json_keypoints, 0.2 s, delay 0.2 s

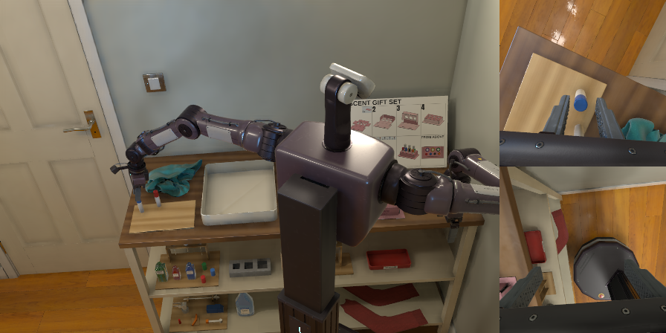R 359 -256 145, 0 0 -100, -81 -58 -1, 110. L -44 841 101, -18 13 -98, 56 83 1, 34. Base. Camera -945 -507 1440, 60 50 -63, 58 -81 -9
{"right": {"points": [358.2, -256.4, 264.9, 411.5, -218.3, 145.2, 306.0, -293.9, 144.6]}, "left": {"points": [-22.8, 825.5, 218.0, -28.8, 863.2, 101.1, -59.2, 818.2, 100.7]}, "base": [0.0, 0.0, 0.000]}

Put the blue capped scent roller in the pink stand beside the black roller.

{"right": {"points": [358.2, -256.6, 264.9, 411.5, -218.3, 145.3, 306.0, -294.0, 144.5]}, "left": {"points": [-24.1, 823.8, 207.3, -27.4, 864.5, 89.9, -63.1, 810.9, 90.0]}}
